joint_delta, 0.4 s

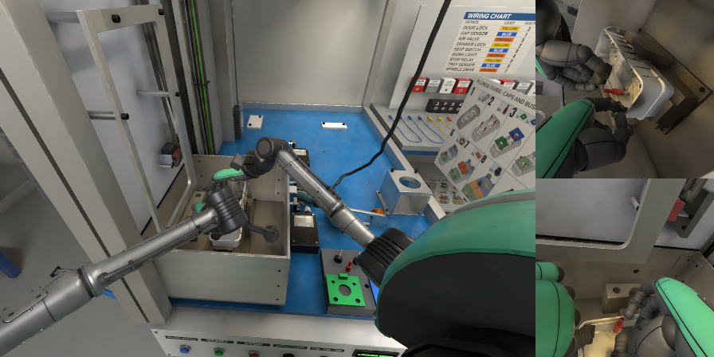R joints 28 32 -10 85 61 -75 -7, 545 -238 977, -12 33 -94, 93 36 0, 10, tips 18 29 106, 18 65 108, 7 44 74, -10 40 66, -21 39 60. L joints 71 -9 -92 71 29 -80 40, 478 -157 963, 21 44 -88, -81 57 9, 0, tips 33 -78 95, 29 -110 121, 5 -40 64, -10 -37 59, -22 -38 54. Torso joints 364. Base. Head -36 36. Camera 81 -50 1437, 65 -47 -60, -58 -81 1

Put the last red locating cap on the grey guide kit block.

R506498499490500501495500t500499500m500500500r500500500l500500500 L497490499476515500481500t500500500i506504501m500500500r500500501l500500500 B500500500
